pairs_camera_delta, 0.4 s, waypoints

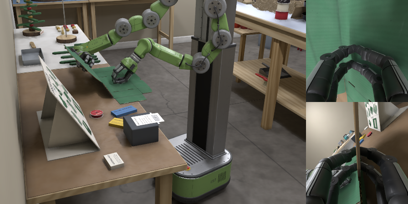R -357 -203 1942, 36 38 -85, -68 73 4, 0, tips 18 -4 145, 18 8 144, -18 9 148, -18 -3 145. L -201 -114 1932, -66 75 8, 66 52 53, 0, tips 18 2 144, 18 -6 147, -18 -11 149, -18 -4 143. Base. Camera 1574, 1 -91 -42

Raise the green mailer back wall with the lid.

R: position x=-12 y=+12 z=+3 rotation rx=+5.6 ry=+4.1 rz=-4.9 thumb thumb_x=+0 thumb_y=-1 thumb_z=+0 index index_x=+0 index_y=+1 index_z=+0 middle middle_x=+0 middle_y=+1 middle_z=+0 ring ring_x=+0 ring_y=-1 ring_z=+0 | L: position x=+0 y=+12 z=+4 rotation rx=+3.9 ry=+4.4 rz=-9.1 thumb thumb_x=+0 thumb_y=-25 thumb_z=-18 index index_x=+0 index_y=+43 index_z=-34 middle middle_x=+0 middle_y=+48 middle_z=-38 ring ring_x=+0 ring_y=-33 ring_z=-28 | base forward=+0 left=+0 turn_left=+0.0
